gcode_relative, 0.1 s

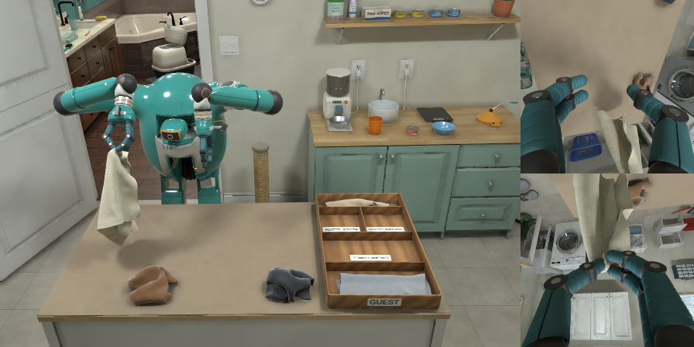R 599 -109 1204, 71 -7 -70, 10 99 0, 0, tips 0 -10 143, 12 7 144, -12 7 145. L 533 167 1116, 26 -1 -97, 97 0 26, 53, tips 0 35 146, 12 -34 146, -12 -34 146. Base. Camera 2011 377 1878, -87 -1 -48, 0 100 -3

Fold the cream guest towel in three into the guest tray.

T1 G91 G1 X-5.9 Y3.0 Z15.5 A-0.1 B-0.7 C-0.3 S0.0
T2 G91 G1 X0.0 Y0.0 Z0.0 A0.0 B0.0 C0.0 S52.8
